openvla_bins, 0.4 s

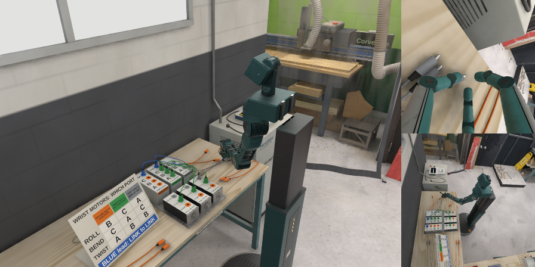R 242 173 2211, 55 40 73, 82 -10 -56, 29, tips 0 -22 152, 20 11 152, -20 11 153. Base. Camera 1252, -2 -88 -48

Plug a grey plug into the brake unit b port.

123 127 128 127 154 142 50 128 128 128 128 128 128 128 128 128 128 128 128
